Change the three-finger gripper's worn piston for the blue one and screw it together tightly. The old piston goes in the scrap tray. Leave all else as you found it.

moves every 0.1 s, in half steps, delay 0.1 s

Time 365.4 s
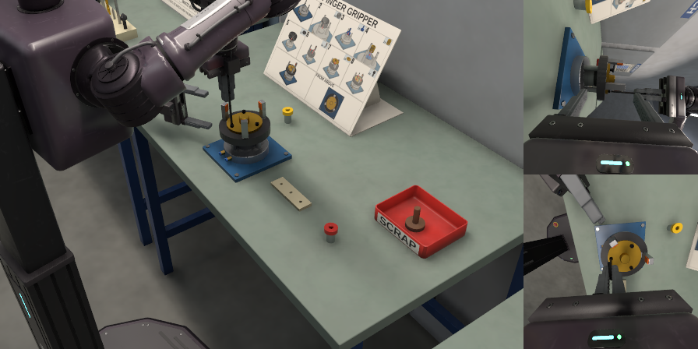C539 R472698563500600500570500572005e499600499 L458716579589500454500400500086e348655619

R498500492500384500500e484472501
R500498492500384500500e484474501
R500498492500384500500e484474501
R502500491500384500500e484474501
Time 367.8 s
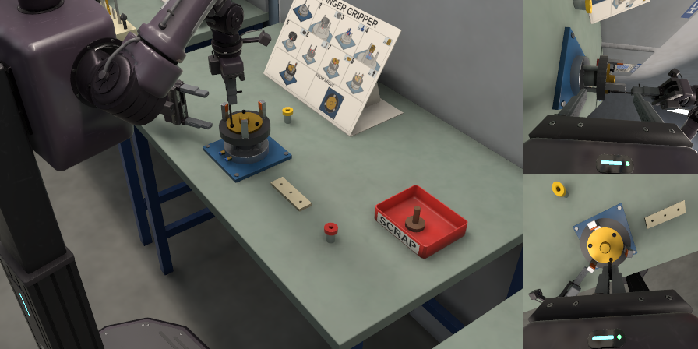C539 R474699563500600500526500403005e486584501 L458716579589500454500400500086e348655619

hold
hold
R500500494502544499500
R500500492502588499500
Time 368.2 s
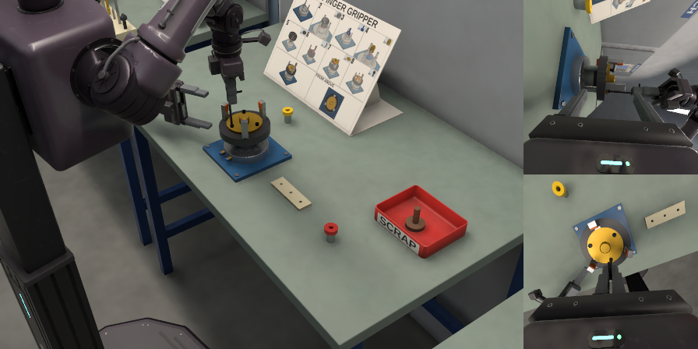C539 R475699563500600500522500402005e487585501 L458716579589500454500400500086e348655619

R500502492501604502500
R498500492501606502500
R498500492500606500500
R496500493500606500500
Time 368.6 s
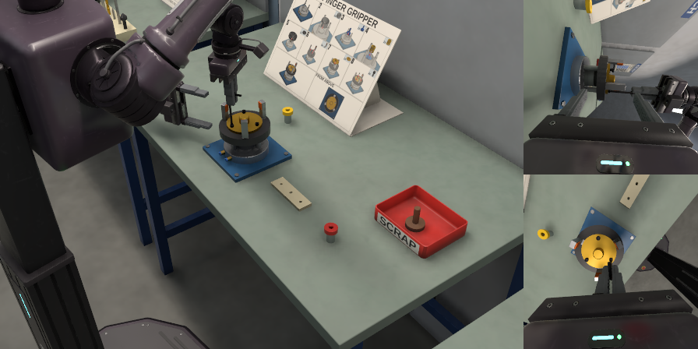C539 R474699561500600500446500416005e493590499 L458716579589500454500400500086e348655619

R496502493500606500500e520524498
R495502495502606499500e516524499
R495502495500606500500
R495500497501604502500
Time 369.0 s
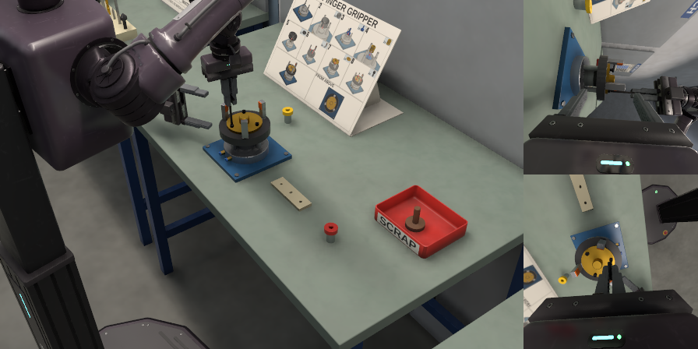C539 R473699561501600500402501481005e497596498 L458716579589500454500400500086e348655619

R495500497501604502500
R496500499500606500500e512524505
R496500499502606499500
R496500499502606499500
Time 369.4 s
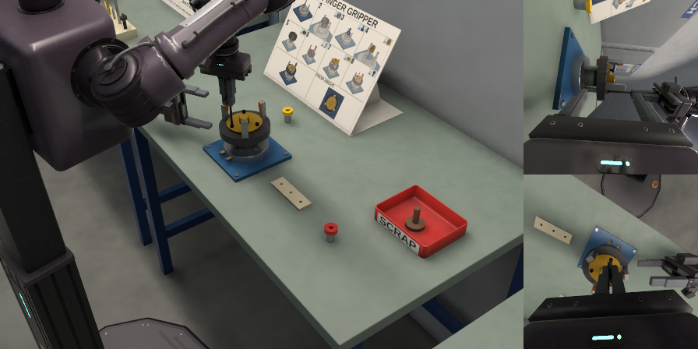C539 R472699561500600499418500557005e501601498 L458716579589500454500400500086e348655619

R496500501500606500500e508522506
R499500502500598500500
R498494501500560500500
R499488498502514499500
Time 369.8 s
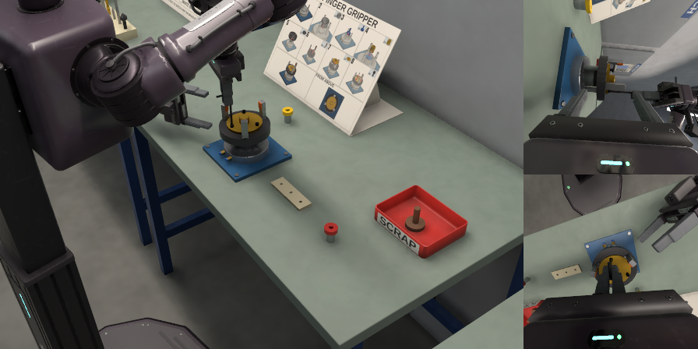C539 R472699562500600499480501598005e502605499 L458716579589500454500400500086e348655619

R501488496502458499500
R502494493500414500500
R502498491500398500500e487476499
R502498493500396500500e485472500
